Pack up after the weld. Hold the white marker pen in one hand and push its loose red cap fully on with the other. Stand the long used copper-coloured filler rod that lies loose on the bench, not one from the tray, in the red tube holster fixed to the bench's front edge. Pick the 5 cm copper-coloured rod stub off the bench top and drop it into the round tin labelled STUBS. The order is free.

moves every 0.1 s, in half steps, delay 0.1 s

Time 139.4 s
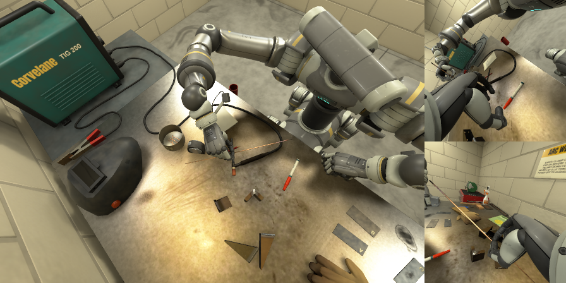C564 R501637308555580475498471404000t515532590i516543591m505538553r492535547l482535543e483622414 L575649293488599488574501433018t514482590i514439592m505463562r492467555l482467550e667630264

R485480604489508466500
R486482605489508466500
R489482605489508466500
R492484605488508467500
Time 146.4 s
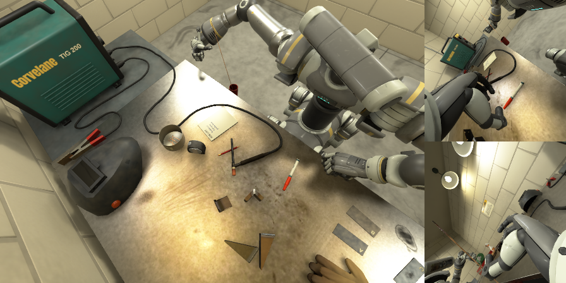C564 R476660443572466440432482429033t513508592i513570592m505536562r492534555l482532550e526641482 L575649293488599488574500433018t514482590i514439592m505463562r492467555l482467550e667630264

R500500500
hold
hold
hold
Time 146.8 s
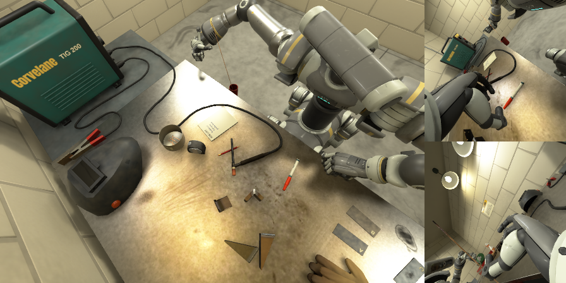C564 R476660443572466440432482429033t513508592i513570592m505536562r492534555l482532550e526641482 L575649293488599488574500433018t514482590i514439592m505463562r492467555l482467550e667630264

hold
hold
hold
hold
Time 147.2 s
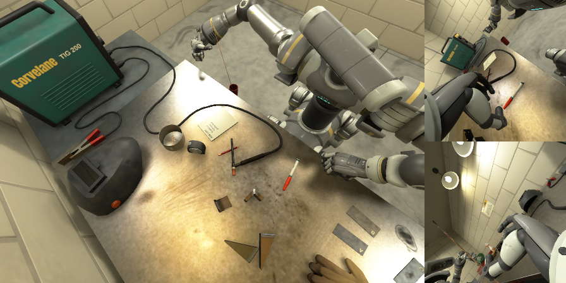C564 R476660443572466440432482429033t513508592i513570592m505536562r492534555l482532550e526641482 L575649293488599488574500433018t514482590i514439592m505463562r492467555l482467550e667630264

done
